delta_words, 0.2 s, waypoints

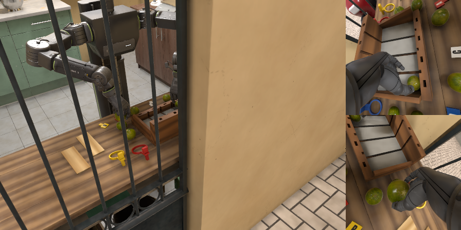R -255 720 1036, -21 97 14, 89 25 -39, 34, tips 13 7 105, 13 70 105, 5 37 53, -9 34 48, -18 34 43. L -4 753 1229, 11 94 31, 35 -33 88, 30, tips 13 -10 104, 13 -68 106, 5 -36 62, -8 -34 56, -18 -33 50. Base. Camera 841, -2 57 82, 100 3 0

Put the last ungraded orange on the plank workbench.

R left 50 down 30 near 30 tipnear 1 ccw 1 tipleft 2 close 15t501512499i501488499m500500501r500500500l500500500 L right 4 down 10 cw 2 tipright 1 close 1t500500500i500500500m500499499r500500499l500500500 B501501500
